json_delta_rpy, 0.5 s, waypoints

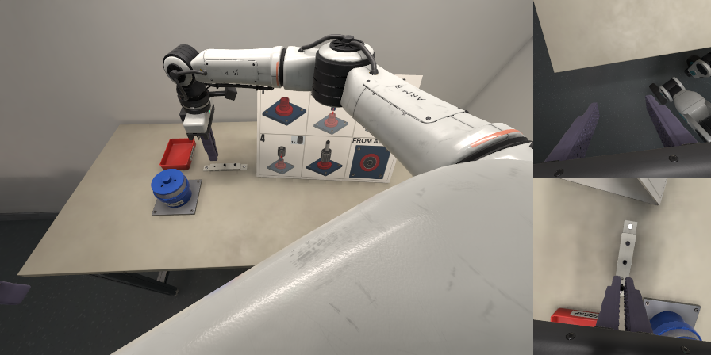R 571 -100 64, 0 0 -100, -88 47 0, 7. L 362 300 173, 0 0 -100, -48 -88 0, 75. Base. Head -30 53. Camera 134 -37 492, 52 -30 -80, -50 -86 0

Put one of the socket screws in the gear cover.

{"right": {"position": {"x": 0.9, "y": 0.3, "z": 26.5}, "rotation": {"roll": 0.0, "pitch": 0.2, "yaw": 0.0}, "grip": 0.00}, "left": {"position": {"x": 0.0, "y": -0.3, "z": 0.0}, "rotation": {"roll": 0.1, "pitch": 0.7, "yaw": 0.0}}, "head": {"pan": 0.1, "tilt": -0.1}}
